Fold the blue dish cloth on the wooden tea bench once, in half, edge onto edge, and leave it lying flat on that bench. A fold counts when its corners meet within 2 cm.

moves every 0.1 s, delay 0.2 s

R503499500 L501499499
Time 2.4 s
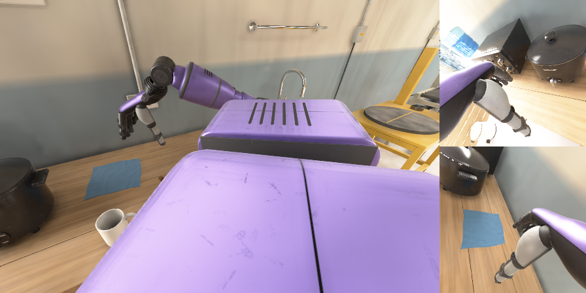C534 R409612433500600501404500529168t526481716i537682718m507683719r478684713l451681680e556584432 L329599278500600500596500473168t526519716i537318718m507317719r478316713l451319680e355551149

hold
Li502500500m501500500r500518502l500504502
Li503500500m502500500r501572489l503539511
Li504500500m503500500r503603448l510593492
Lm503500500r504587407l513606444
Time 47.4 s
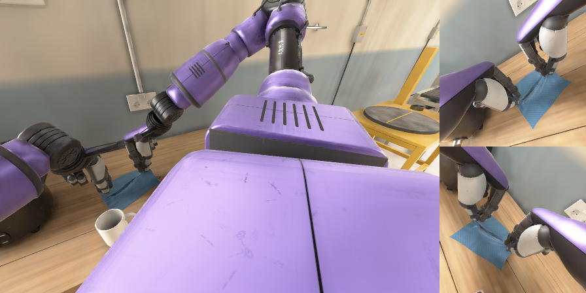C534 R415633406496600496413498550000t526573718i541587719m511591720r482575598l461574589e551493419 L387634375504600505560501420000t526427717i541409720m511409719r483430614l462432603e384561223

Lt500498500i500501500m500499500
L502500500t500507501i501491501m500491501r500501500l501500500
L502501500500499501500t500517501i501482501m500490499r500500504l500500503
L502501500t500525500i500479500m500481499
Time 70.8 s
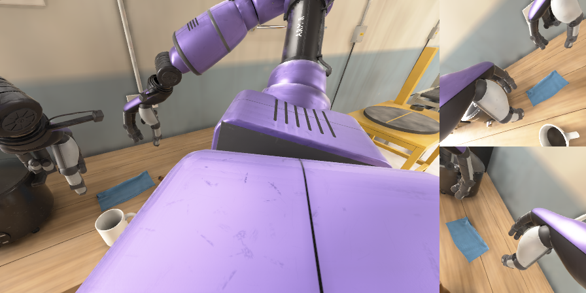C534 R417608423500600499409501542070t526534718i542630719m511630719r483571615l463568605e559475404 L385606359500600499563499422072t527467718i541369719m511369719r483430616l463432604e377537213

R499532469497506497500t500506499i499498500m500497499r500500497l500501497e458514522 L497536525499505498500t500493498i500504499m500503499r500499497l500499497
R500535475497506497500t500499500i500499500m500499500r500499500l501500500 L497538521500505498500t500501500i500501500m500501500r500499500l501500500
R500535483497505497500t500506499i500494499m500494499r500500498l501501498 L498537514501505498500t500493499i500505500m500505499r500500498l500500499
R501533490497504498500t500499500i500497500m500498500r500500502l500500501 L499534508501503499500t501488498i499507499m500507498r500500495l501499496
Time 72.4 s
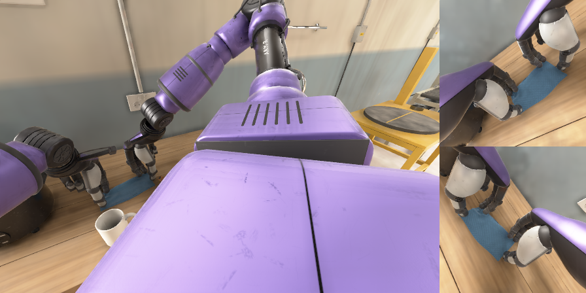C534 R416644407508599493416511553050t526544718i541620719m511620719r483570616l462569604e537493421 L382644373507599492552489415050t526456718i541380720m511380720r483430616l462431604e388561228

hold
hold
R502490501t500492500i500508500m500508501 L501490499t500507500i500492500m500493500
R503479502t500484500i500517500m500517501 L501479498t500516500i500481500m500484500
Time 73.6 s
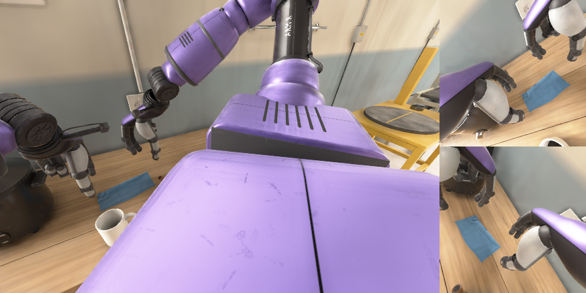C534 R417617415502600497410503544089t526524718i541639719m511639719r483570616l462569604e550474406 L383615366501600500560499420088t526475718i541361720m511361720r483430616l462431604e381545219

R501485519502498501500 L506482483497498499500
R500489513502499500500 L503487486497499499500
R501492507 L503493492
hold
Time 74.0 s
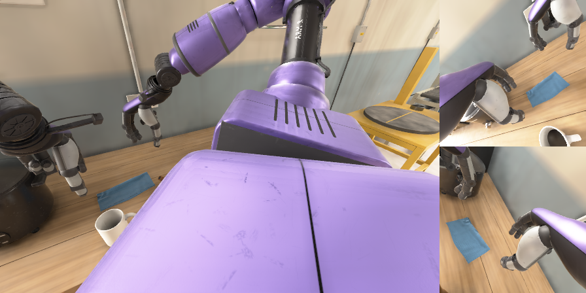C534 R417608424500600499408500540089t526524718i541639719m511639719r483570616l462569604e560477405 L385605358499600502563502423088t526475718i541361720m511361720r483430616l462431604e377538211

hold
hold
L501498499500500500500
L501498499
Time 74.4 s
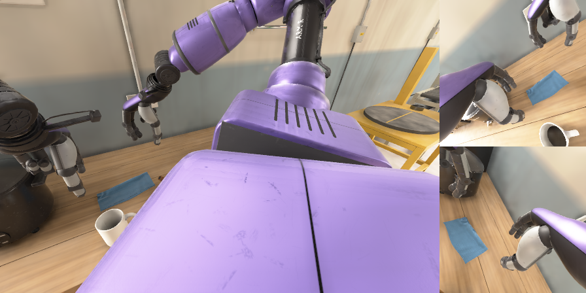C534 R417607426500600500408500540089t526524718i541639719m511639719r483570616l462569604e560477405 L385604356500600500563500422088t526475718i541361720m511361720r483430616l462431604e377537211

hold
hold
hold
hold
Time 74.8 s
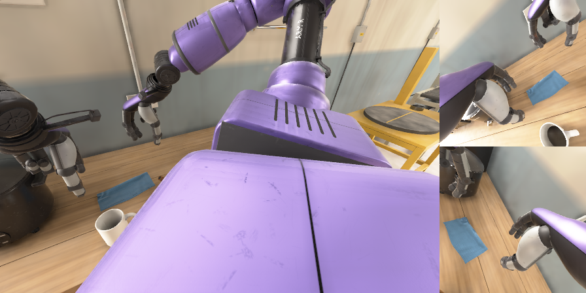C534 R416607426500600500409500540089t526524718i541639719m511639719r483570616l462569604e560477405 L385604357500600500563500422088t526475718i541361720m511361720r483430616l462431604e377537211

hold
hold
hold
hold
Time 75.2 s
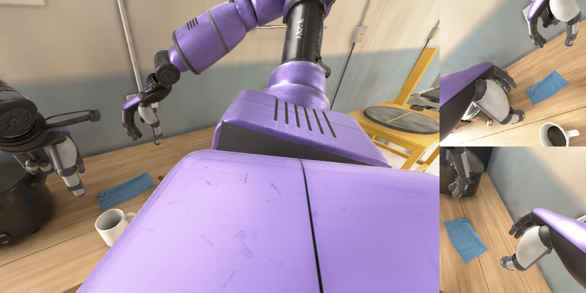C534 R416607426500600500409500540089t526524718i541639719m511639719r483570616l462569604e560477405 L385604357500600500563500422088t526475718i541361720m511361720r483430616l462431604e376537211

hold
hold
hold
hold
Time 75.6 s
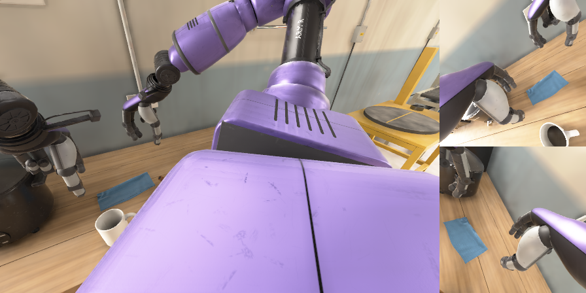C534 R416607426500600500409500540089t526524718i541639719m511639719r483570616l462569604e560477405 L385604357500600500563500422088t526475718i541361720m511361720r483430616l462431604e376537211

done
